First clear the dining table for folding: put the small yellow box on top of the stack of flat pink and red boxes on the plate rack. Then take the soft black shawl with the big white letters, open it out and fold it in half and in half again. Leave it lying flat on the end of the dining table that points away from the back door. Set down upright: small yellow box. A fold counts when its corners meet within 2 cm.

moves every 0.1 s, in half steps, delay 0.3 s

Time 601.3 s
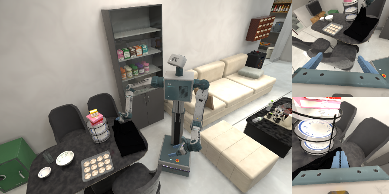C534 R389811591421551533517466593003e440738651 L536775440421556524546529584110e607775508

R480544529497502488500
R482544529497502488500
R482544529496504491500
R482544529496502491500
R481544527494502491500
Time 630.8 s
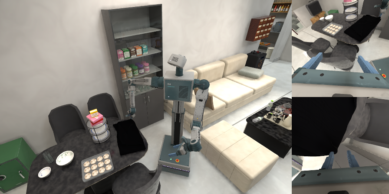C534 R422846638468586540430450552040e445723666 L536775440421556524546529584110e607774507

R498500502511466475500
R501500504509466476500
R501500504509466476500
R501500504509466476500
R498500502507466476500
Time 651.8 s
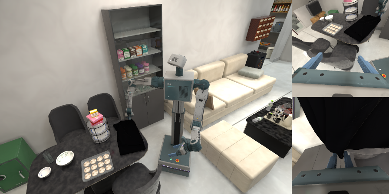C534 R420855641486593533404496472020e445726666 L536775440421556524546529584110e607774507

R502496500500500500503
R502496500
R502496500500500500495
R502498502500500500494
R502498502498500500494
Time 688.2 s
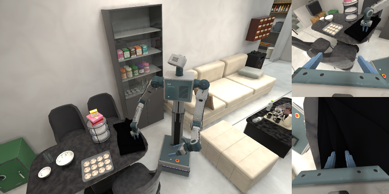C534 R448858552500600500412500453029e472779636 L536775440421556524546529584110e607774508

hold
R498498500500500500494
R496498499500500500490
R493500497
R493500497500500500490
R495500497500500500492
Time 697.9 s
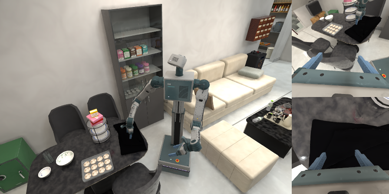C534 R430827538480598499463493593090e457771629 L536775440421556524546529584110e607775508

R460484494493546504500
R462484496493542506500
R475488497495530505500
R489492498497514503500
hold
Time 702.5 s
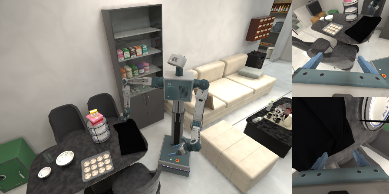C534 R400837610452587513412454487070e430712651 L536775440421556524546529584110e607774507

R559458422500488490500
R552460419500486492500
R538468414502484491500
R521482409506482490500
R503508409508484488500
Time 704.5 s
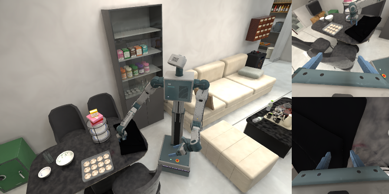C534 R410845536492598516412500453060e456775608 L536775439421556524546529584110e607775508

hold
R503506497498500498493
R508520492495500497500
R510530492493500497490
R509532494
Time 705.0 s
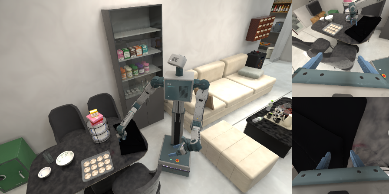C534 R410845537492598516412500453060e456775608 L536775440421556524546529584110e607775508

R506528499
R504520501
R502512502
hold
R502500502500500500494
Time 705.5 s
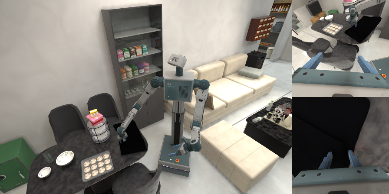C534 R411851535493599513412500453050e458777606 L536775440421556524546529584110e607775508

R507498505
R509498504500500500494
R510496506
R509496504500500500494
R510496506
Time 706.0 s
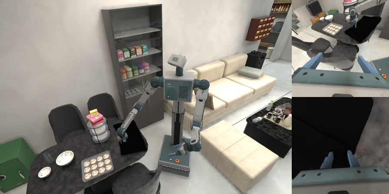C534 R412853535493599513412500453044e459778606 L536775440421556524546529584110e607775508

R509496504500500500492
R510496506
R509496504
hold
hold
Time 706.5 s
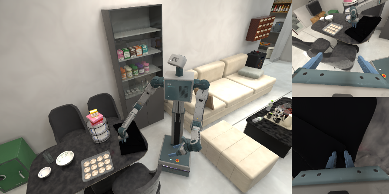C534 R413853536494599513412500453024e459778607 L536775440421556524546529584110e607775508

R502498502
R502498502500500500503
hold
hold
hold
R502496502498500500497
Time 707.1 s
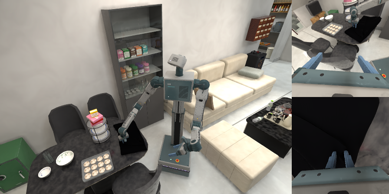C534 R414853537494599513412500453024e460778608 L536775440421556524546529584110e607775508

hold
hold
R500496502500500500509
hold
hold
R507496503500500502493
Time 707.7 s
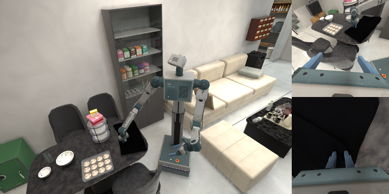C534 R414853537494599512412500453024e460778608 L536775440421556524546529584110e607775508

R509496504500500502490
R511498506500500500490
R509496504500500500490
R509498504500500500492
R509496504500500500492
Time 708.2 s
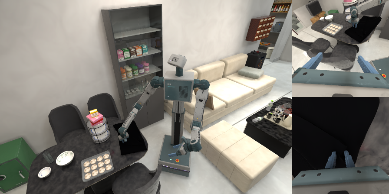C534 R415853537493599512412500453026e460778609 L536775440421556524546529584110e607775508

R507498505500500500492
hold
R503496503500500500495
R502494502
R505480503
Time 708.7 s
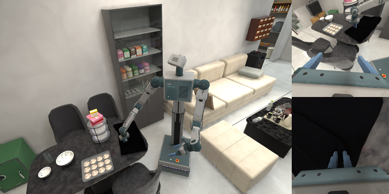C534 R416853538493599512412500453010e460778610 L536775440421556524546529584110e607775508

R507464503
R510446508
R513434513
R518428517500500500490
R523426522
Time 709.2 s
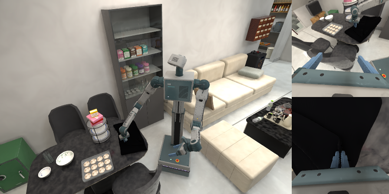C534 R417850538493599512412500453005e460778611 L536775440421556524546529584110e607775508

R528426525
R529430528
R521450522
hold
hold
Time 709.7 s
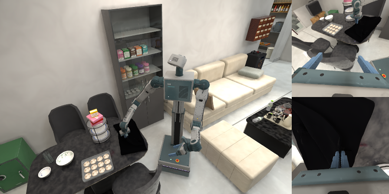C534 R420838541493599512412500453005e454772620 L536775440421556524546529584110e607775508

R502496500
hold
hold
hold
hold
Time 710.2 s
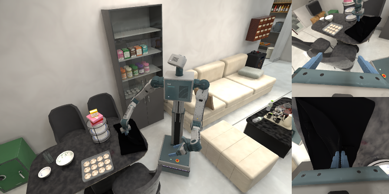C534 R423830544494599513412500453005e451768624 L536775440421556524546529584110e607775508

hold
R514484517
R528474533
R539464547
R544464550
R544464552
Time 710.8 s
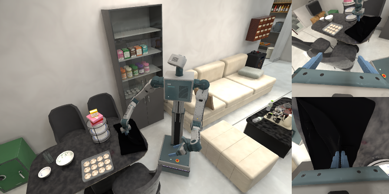C534 R424829545493599512412500453005e451767625 L536775440421556524546529584110e607775508

R542468550
R540484551502502502500
R538504553505504503500
R539520557507506503500
R537524557507506505500
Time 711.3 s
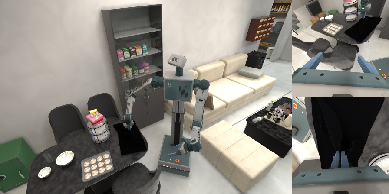C534 R431823555493599512412499453005e444755637 L536775440421556524546529584110e607775508

R538526559507506505500
R537526555505504505500
R529532549505504503500
R521538540
R514544536
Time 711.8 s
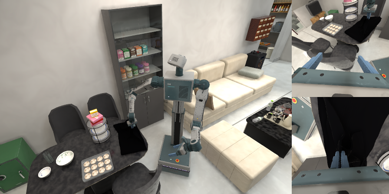C534 R440827568491598517410499457005e446751646 L536775440421556524546529584110e607775508

R512544534
R511544532
R513544532
R511544524
R510544518
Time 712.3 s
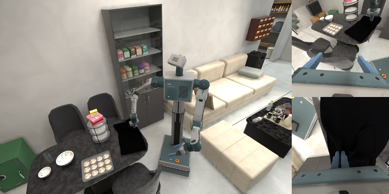C534 R444835576490598519409499458005e452754652 L536775440421556524546529584110e607774508

R509546512
R508544510
R506528507
hold
R502500502
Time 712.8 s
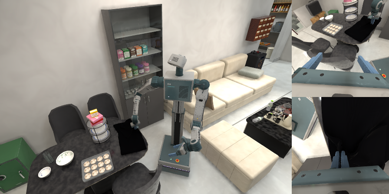C534 R446847581490598519409499458005e460760654 L536775440421556524546529584110e607774508

hold
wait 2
R508506507
R513512512500500500530
R515512513
R512504510
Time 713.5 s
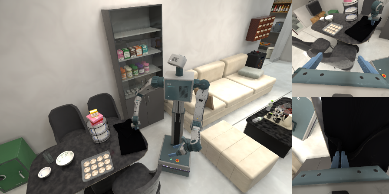C534 R446850581490598519409499458005e464763655 L536775440421556524546529584110e607774508

hold
R505494503498500500508
R505480503
R507462505500500500508
R510448506
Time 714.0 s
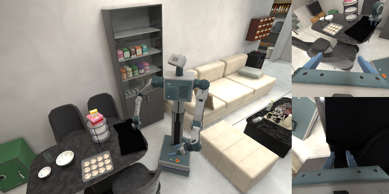C534 R448852583490598519409499457042e466764656 L536775440421556524546529584110e607774508

R508444507500502502513
R489444505497508507500
R470446504496514511513
R453446502495518515500
R447446503496520517514
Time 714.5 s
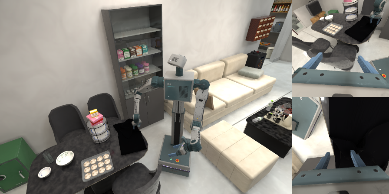C534 R449843584490598518409498458064e461757658 L536775440421556524546529584110e607774508

R446444504496520517500
R450448505496520517500
R466462503496514511500
hold
hold
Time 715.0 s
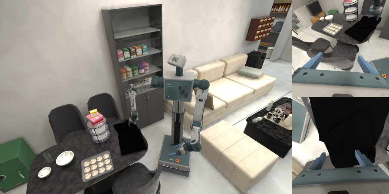C534 R438832585481597517405486471091e445740656 L536775440421556524546529584110e607774507

hold
hold
hold
hold
R500496502
hold
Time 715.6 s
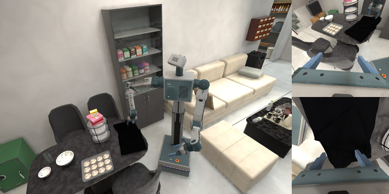C534 R435829585478596517405483476091e438731654 L536775440421556524546529584110e607774508

R501496504
hold
hold
R502498502
R488498511497506507464
R464500531495514515500
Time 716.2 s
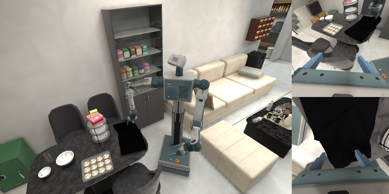C534 R435829585478596517405483476091e438730653 L536775440421556524546529584110e607774508

R439504548493522522500
R426508553489528523500
R419512549485530524500
R417516541482532522500
R416520537480532521500
R417524535480532519500
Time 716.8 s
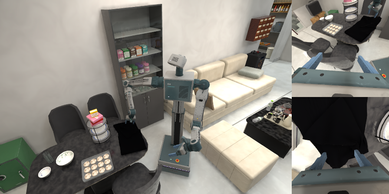C534 R426830591470594516405472488076e432720651 L536775440421556524546529584110e607774508

R418526536481532516500
R420528538481532516500
R424530543481532516500
R426532547481532516500
R444528541485528514500
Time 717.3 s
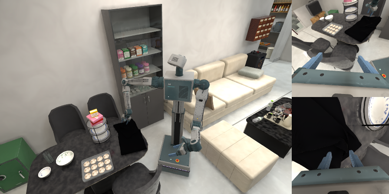C534 R407835599459591511411458515055e430714650 L536775440421556524546529584110e607775508

R469516525
R490504510
hold
hold
hold
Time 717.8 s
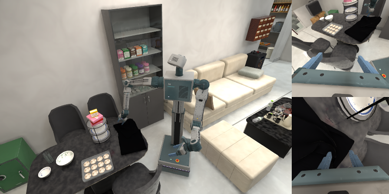C534 R393842607453588510421453539055e436722655 L536775440421556524546529584110e607774507

hold
R503498505499498488476
R502498508499496476500
R495494503497494466500
R487490497494496464500
